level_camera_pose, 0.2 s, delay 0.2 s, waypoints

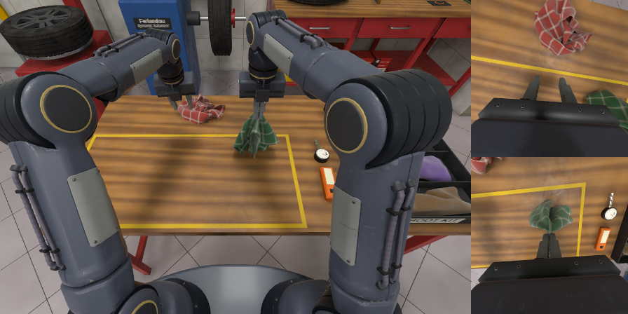R 65 420 479, 0 100 0, 100 0 0, 2. L -172 464 574, 0 97 25, 100 -3 9, 39. Base. Head 0 52. Camera 617, 0 79 61, 100 0 0
R516605370500600500600500500002 L457616394500597525600497509039 B500500500 E500500

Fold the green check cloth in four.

R516605370500600500600500499003 L457616393
